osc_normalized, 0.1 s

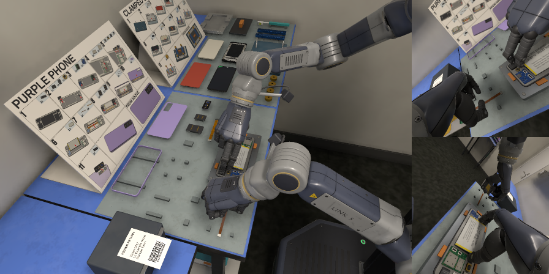R 458 10 40, 18 2 -98, -1 100 2, 78, tips 15 -1 125, 23 92 126, 6 92 126, -10 43 56, -22 42 51. L 432 181 34, 0 0 -100, -100 -2 0, 7, tips 18 -31 106, 18 -62 108, 6 -44 74, -10 -40 66, -21 -39 60. Base. Camera 346 537 636, 23 -67 -71, -95 -30 -3

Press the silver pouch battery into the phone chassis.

[0.000, 0.000, 0.000, 0.000, 0.000, 0.000, -0.68, 0.001, -0.009, -0.001, -0.001, 0.008, -0.001, 0.000, 0.008, 0.000, 0.000, 0.000, 0.000, 0.000, 0.000, 0.000, 0.000, 0.000, 0.000, 0.000, 0.000, 0.000, 0.87, 0.000, 0.000, 0.000, 0.000, 0.000, 0.000, 0.000, 0.000, 0.000, 0.000, 0.000, 0.000, 0.000, 0.000, 0.000, 0.000, 0.000, 0.000]
